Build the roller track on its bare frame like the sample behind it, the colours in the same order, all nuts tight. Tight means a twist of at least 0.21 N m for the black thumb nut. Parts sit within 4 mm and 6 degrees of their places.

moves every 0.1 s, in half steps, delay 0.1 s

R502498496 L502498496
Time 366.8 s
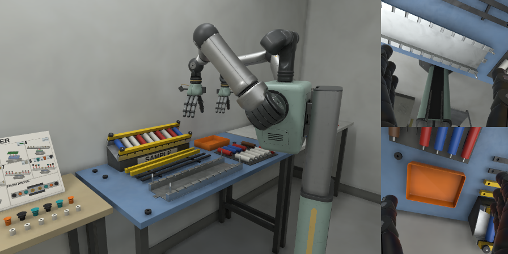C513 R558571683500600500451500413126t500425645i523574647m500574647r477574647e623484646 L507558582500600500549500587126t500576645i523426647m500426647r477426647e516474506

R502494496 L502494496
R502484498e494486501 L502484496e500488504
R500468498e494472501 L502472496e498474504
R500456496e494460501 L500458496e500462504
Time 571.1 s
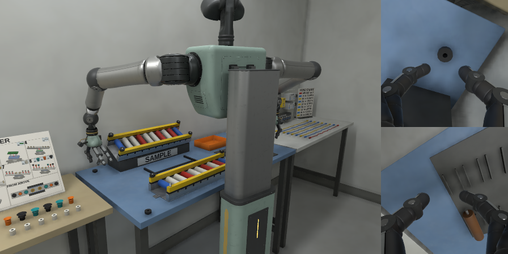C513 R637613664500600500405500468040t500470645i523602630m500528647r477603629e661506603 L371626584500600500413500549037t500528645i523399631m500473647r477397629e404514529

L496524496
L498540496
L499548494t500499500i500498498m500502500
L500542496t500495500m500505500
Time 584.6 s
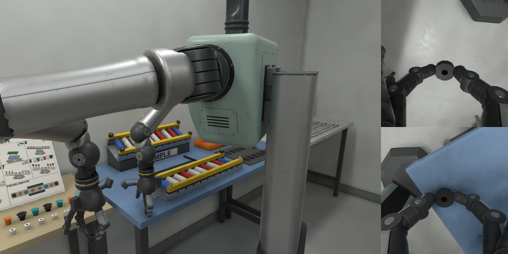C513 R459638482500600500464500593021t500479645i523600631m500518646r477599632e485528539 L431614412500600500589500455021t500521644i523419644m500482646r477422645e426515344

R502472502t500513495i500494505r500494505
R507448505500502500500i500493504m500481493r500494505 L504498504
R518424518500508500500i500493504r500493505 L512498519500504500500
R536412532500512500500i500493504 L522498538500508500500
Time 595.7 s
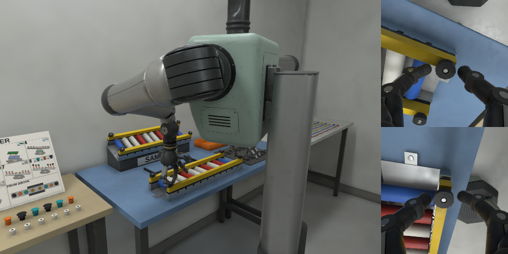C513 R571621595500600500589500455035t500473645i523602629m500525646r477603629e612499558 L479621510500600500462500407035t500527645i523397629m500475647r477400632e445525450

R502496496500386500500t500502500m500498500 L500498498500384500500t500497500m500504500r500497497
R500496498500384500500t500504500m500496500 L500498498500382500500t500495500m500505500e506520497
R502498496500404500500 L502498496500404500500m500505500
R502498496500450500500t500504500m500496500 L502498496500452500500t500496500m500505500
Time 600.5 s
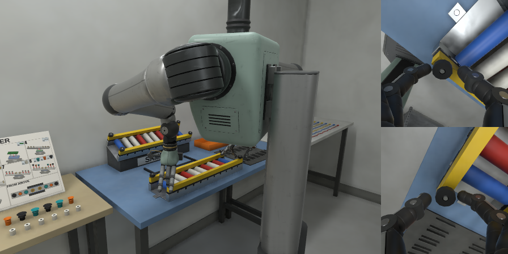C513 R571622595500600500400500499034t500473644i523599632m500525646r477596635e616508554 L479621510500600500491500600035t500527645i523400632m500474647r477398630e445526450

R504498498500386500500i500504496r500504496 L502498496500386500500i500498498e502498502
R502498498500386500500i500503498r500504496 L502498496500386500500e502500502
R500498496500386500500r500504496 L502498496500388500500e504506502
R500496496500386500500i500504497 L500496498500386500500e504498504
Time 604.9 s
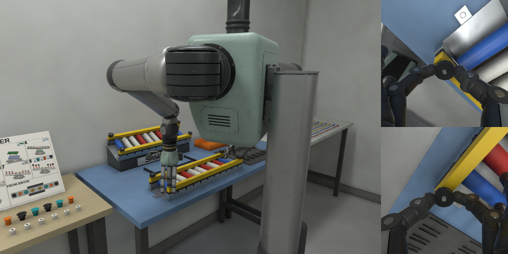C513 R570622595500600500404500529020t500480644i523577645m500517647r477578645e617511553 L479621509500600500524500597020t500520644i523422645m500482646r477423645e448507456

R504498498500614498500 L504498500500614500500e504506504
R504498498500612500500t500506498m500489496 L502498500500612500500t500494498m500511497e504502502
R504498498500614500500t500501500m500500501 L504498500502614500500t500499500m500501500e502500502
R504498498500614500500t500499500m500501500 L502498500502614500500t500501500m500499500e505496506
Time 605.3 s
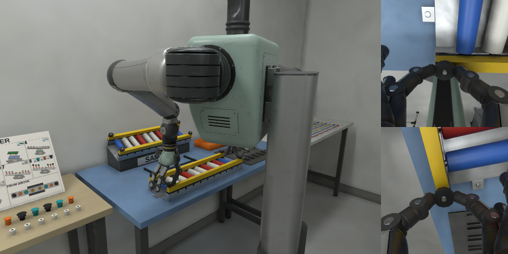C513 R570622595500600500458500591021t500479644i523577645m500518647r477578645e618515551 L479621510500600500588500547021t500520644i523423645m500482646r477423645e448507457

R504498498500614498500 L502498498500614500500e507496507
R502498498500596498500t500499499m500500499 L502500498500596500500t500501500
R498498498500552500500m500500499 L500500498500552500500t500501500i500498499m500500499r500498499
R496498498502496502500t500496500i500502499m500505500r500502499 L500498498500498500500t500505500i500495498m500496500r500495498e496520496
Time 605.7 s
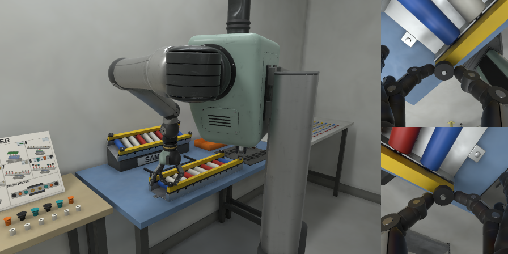C513 R571622595501600499531501595025t500477644i523577645m500519647r477578645e619518550 L479621510500600500597500474025t500522645i523422645m500479647r477423645e450505458

R498496498502438502500t500494500i500512493m500506500r500513493 L500498496500438500500t500507500i500486493m500495500r500486493e482552484
R500496496500398500500t500493500i500514492r500516490 L500500496500396500500t500505500i500485492m500495500r500485492e479574474
R500498496500382500500t500496501i500518489m500503500r500517489 L498498496500382500500t500502500i500487492m500498500r500484490
R500498498500382500500t500500501i500515490r500513491e490478515 L500498496500382500500i500488491r500488492
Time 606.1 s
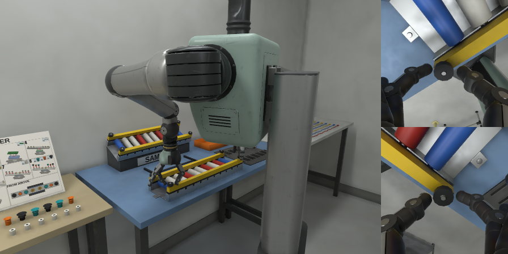C513 R571622595500600500480500598035t500471644i523588639m500524647r477590639e618514551 L479621510500600500597500526035t500527645i523409638m500475647r477409638e445517453

R502498498500386500500t500502501i500511492r500510493 L502498498500386500500i500491493r500491493
R502498498500386500500 L504500498500386500500i500493494
R502498496500384500500i500504497r500502498e489484513 L502500498500384502500r500497497
R500498496500384500500t500501500r500501499 L502500496500384502500e504522496
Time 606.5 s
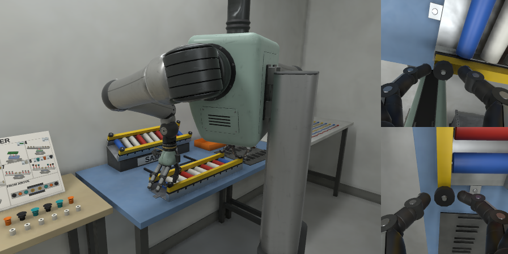C513 R571622595500600500413500549035t500472645i523601630m500525647r477602630e617510553 L479621510500600500544500590035t500527645i523399630m500474647r477399631e445525450

R500498498500384500500r500501499 L502500496500384500500i500499499e502506500
R502498498500386500500r500503497 L502498498500386500500e504502504
R502496498500386502500 L500496498500386500500e504500504
R502496496500386500500 L502498496500386500500e502494504
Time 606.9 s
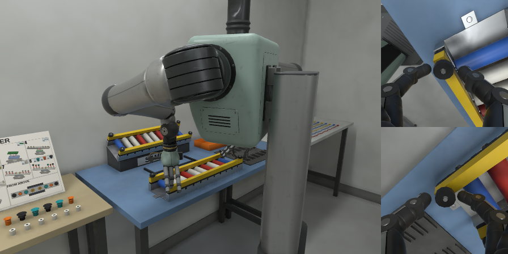C513 R571622596500600500406500466036t500473645i523603629m500526647r477601631e616507555 L479621510500600500460500592035t500527645i523398629m500474647r477398629e445526450

R502498496500386500500 L502498496500386500500e502500502
R500498498500388500500 L502498496500388500500e504502504
R502498498500384500500 L500498498500384500500e504500504
R502498498500384500500 L500498498500384500500e505492508
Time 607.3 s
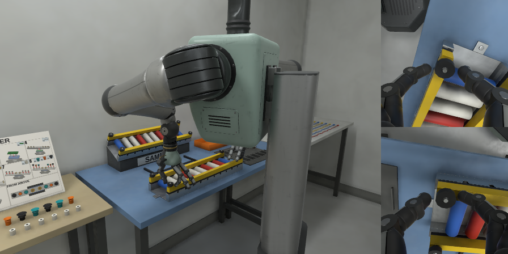C513 R571622595500600500464500407035t500473645i523603629m500526647r477601631e614504556 L480621510500600500405500530035t500527645i523398629m500474647r477398629e445526450

R502498498500386500500 L502498498500384500500e504500504
R502498498500386500500 L502498498500386500500e504500504
R502498496500384500500 L502498496500384500500e504506502
R500496498500382502500 L500498496500382500500e502502502
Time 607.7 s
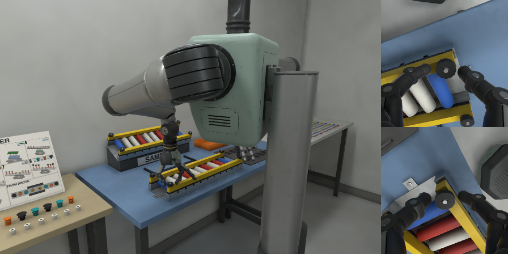C513 R571622595501600500547499412035t500473645i523603629m500526647r477601631e613501558 L480621510500600500415500448035t500527645i523398629m500474647r477398629e445526450

R500496498500380502500 L500500498500380500500e504500504
R500496498500382500500 L500498498500382500500e504502504
R500498496500386500500 L502498498502384500500e502498504
R500498496500386500500t500501500m500499500r500502498 L500498496502384500500
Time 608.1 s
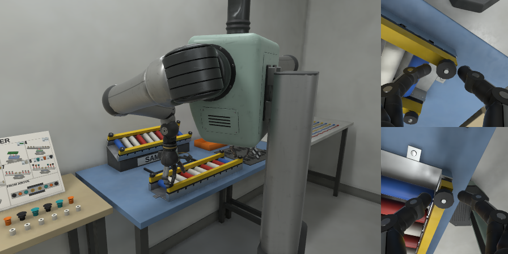C513 R571622596500600500598500481035t500473645i523603629m500526647r477601631e611499559 L480621510500600500487500401035t500527645i523398629m500474647r477398629e445526450

R500498498500386500500t500502499m500498499 L500498496500386500500m500501500e504518496
R502498498500384500500t500506498i500498501m500492498r500501499 L502500496500384500500t500496499i500501501m500507498r500501501e506506503
R502498498500416502500t500502500i500499500m500498500r500502498 L502498498500418500500t500498500i500499500m500502500r500499500
R502498496500464502500t500504499i500499500m500495499r500502498 L502498498500464500500t500497499i500500501m500504499r500500501
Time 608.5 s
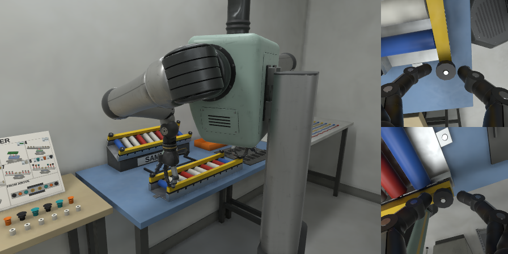C513 R571622595501600500580500559029t500475644i523601630m500522646r477600632e610496560 L479621510500600500565500424031t500526644i523398629m500477646r477398629e445528449

Rt500499501i500502499m500503501r500504496 Lt500501501i500499500m500498501r500499500
Rt500500501m500502501r500504496 Lt500499500m500501500
Rt500499501m500502501r500503497 Lt500501501m500499501
R500496496m500497500r500503497 L499498494t500497500m500503500
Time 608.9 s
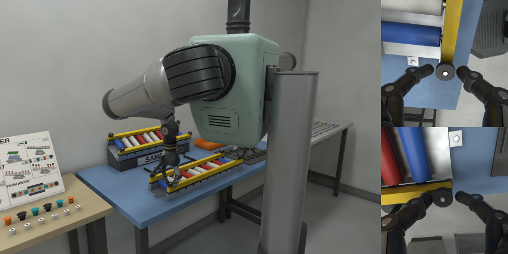C513 R571622595500600500576500565030t500475645i523603629m500523647r477599632e610496560 L479621510500600500571500429030t500525645i523398629m500478646r477398629e445528449

R498494496m500495500 L499496492t500496500m500504500
R498494496 Lt500495500m500505500
Rm500496500 L502500496t500495500m500504500
R502498496t500503499m500498499 Lt500495500m500499500
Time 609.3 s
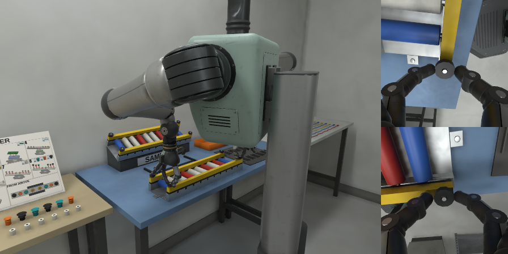C513 R570621595500600500576500565027t500475645i523603629m500520647r477599633e610496559 L479621510500600500571500429023t500522645i523397629m500481647r477398630e445528449

Rt500509497i500498502m500488495r500502498 Lt500494498i500502501m500510496r500501500
R502498496500534500500t500517494i500495504m500477490r500499500 L500500496500532500500t500486494i500505504m500523490r500503503
R500498496500582500500t500523491i500494505m500467483r500496503 L500500498500574500500t500479490i500506505m500535482r500506505e501474510
R500498496500610500500t500521491i500494505r500495504 L500498498500598502500i500506505r500506505
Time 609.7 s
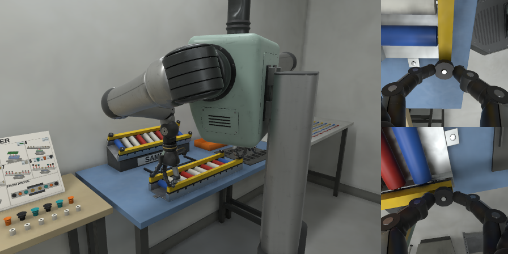C513 R570622595500600500591500541020t500479644i523598633m500517646r477595636e610497559 L479622510500600500550500413020t500520644i523401632m500482646r477402633e445526450

R500498496502618500500t500521491i500494505m500468483r500496503e508514495 L500498496500606502500t500479491i500506505m500533483r500507505
R500498496502618500500i500494505 L500498496500606500500i500507505r500506505
R500496498500620500500i500493505r500498501 L500498496500606500500i500507504e505464513
R500496498500620500500 L500498496500606500500i500507504r500505503
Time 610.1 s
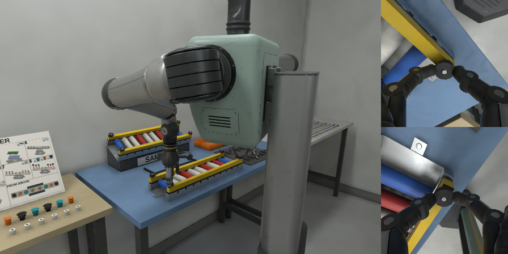C513 R570622595500600500590500456020t500480644i523592638m500517646r477590639e612499558 L479622510499600500473500404019t500519644i523409638m500482646r477409639e445519452

R502496498500618500500r500498501e504514498 L500498496500606500500i500507504e505478508
R502496496500618500500i500497502r500496502 L500498496500608500500i500507504r500504502
R502498498500616500500i500497502r500495503e506516495 L500498496500606500500i500507504r500504502e502498502
R502496498500618500500 L500498496500606500500i500507503r500505502e505502506
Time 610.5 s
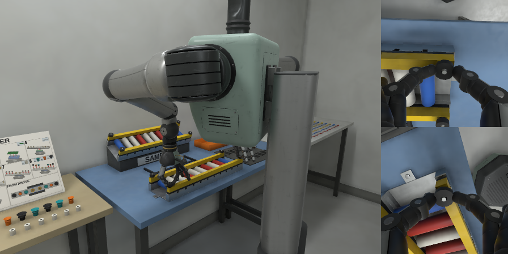C513 R570622595500600500523500403020t500480644i523588641m500517646r477586641e613501557 L479622509500600501412500452019t500519644i523417642m500482646r477414641e445515453

R502496496500620500500r500495502 L500498496500606502500i500505503r500505503e504502504
R502498498500618500500 L500498496500606502500r500505502e507502505
R502496498500616500500 L500498496500606502500i500502501r500505502e504502504
R502496498500584498500r500496502 L500498496500606500500e504502504
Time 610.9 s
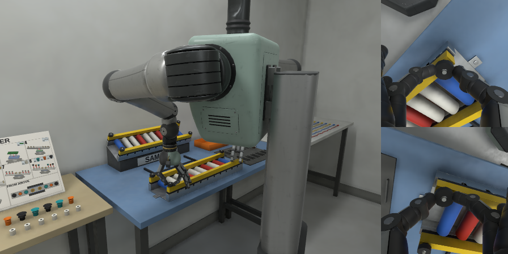C513 R570622595500600500440499420020t500480644i523586642m500517646r477581643e615505555 L479622509500600501404500528019t500519644i523422645m500482646r477421644e445515453

R502496496500538498500 L498498496500606500500e502504502
L498498496500576502500e502506500
L497496494500532502500
hold
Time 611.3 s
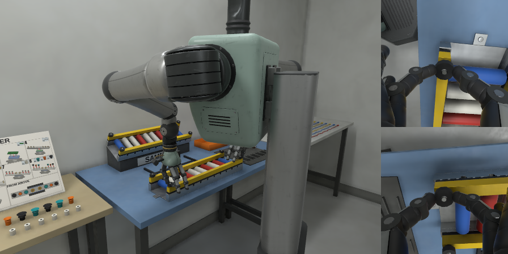C513 R570622595500600499428500431020t500480644i523586642m500517646r477578645e615505556 L479622509500600500432500573019t500519644i523423645m500482646r477422645e445516453

L498498496
hold
hold
L500498496500514500500
L499498494500536500500
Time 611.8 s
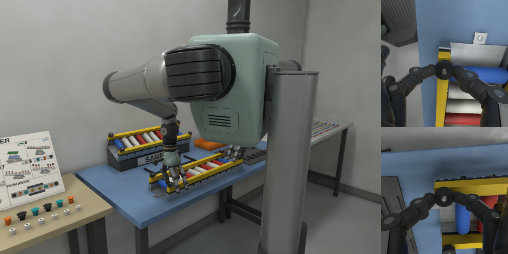C513 R570622595500600499428500431020t500480644i523586642m500517646r477578645e615505556 L479622509500600500435500576019t500519644i523423645m500482646r477422645e445516453

L499498494500550502500e504496504
L500498496500552502500e504506502
L500498496500552500500
L500498496500554500500e504494504
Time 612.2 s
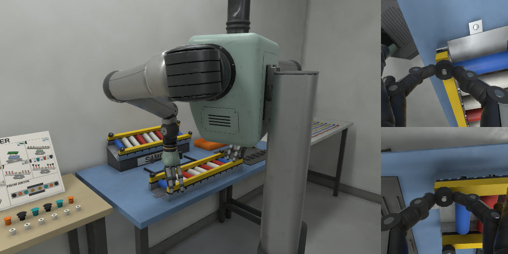C513 R570622595500600499428500431020t500480644i523586642m500517646r477578645e615505556 L479622509500600500468500595019t500519644i523423645m500482646r477422645e445515453

L500498496500554500500e504502504
L500496496500552500500
L500496496502552500500e500504500
L500498496502554502500e500510498
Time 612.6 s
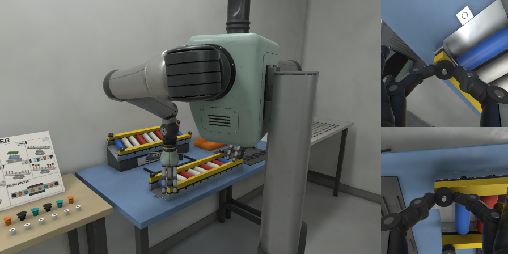C513 R570622595500600499428500431020t500480644i523586642m500517646r477578645e615505556 L479622509500600500508500600019t500520644i523423645m500482646r477422645e445515453

L500498496500554502500
L500496496500552500500e505494506
L500496496500552500500e500504498
L500496496500554500500
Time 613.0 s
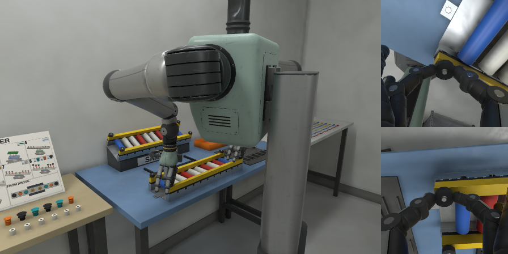C513 R570622595500600499428500431020t500480644i523586642m500517646r477578645e615505555 L479622509500600500546500589019t500520644i523423645m500483646r477422645e445516453

L500498496500554500500
L500498496500554500500e502500500
L500496496500554502500
L500498496500554500500e502504500
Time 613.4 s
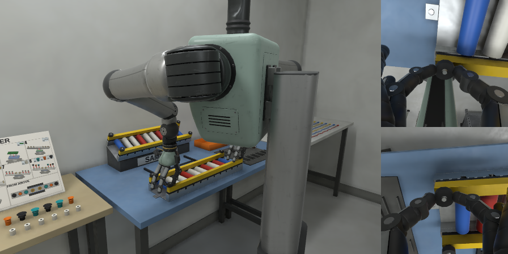C513 R570622595500600499428500431020t500480644i523586642m500517646r477578645e615505555 L479622509500600500577500564020t500520644i523423645m500483646r477422645e446515453

L500498496502554500500e498510496
L500498496502554500500
L500498496500544502500
L500496496500530502500
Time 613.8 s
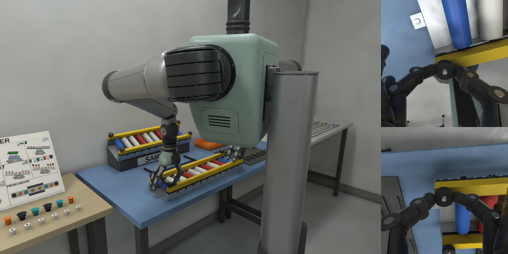C513 R570622595500600499428500431020t500480644i523586642m500517646r477578645e615505555 L479622509500600500595500532020t500520644i523423645m500483646r477422645e445515453

L500496496500522500500e504500504
L502498496500500500500e504502504
Lt500478490m500532484
hold
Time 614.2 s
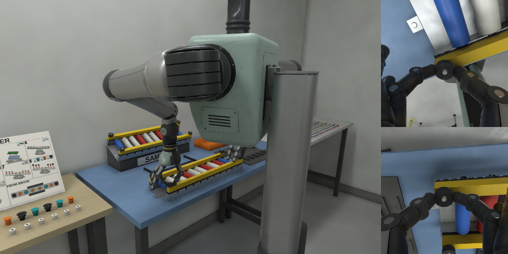C513 R570622595500600499428500431020t500480644i523586642m500517646r477578645e615505555 L479622509500600500596500529020t500520644i523423645m500483646r477422645e445515453

hold
hold
R500498496500504500500
R500496496500522500500
R502496496500544500500
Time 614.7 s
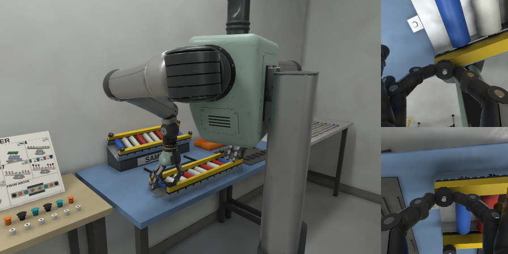C513 R570622595500600499423500436020t500480644i523586642m500517646r477578645e615506555 L479622509500600500596500529020t500520644i523423645m500482646r477422645e445514454

R502496496500554500500
R502496496502556500500
R502496496502554500500e502510498
R502496496500554500500
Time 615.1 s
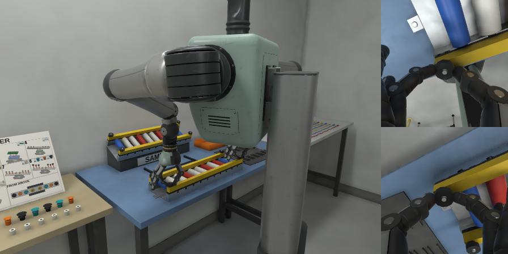C513 R570622595500600500404500471020t500480644i523586642m500517646r477578645e616507555 L479622509500600500596500529020t500520644i523423645m500482646r477422645e445514454

R502496496500556500500
R502496496500556500500e498514500
R502496496500554500500
R502496496500554500500
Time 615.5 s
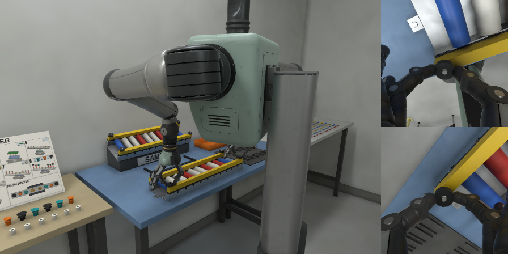C513 R570622595500600499401500512020t500480644i523586642m500517646r477578645e616509554 L479622509500600500596500529020t500520644i523423645m500482646r477422645e446514454

R502496496500556500500
R502496496500556500500
R502496496500556500500e502510498
R502496496500554498500
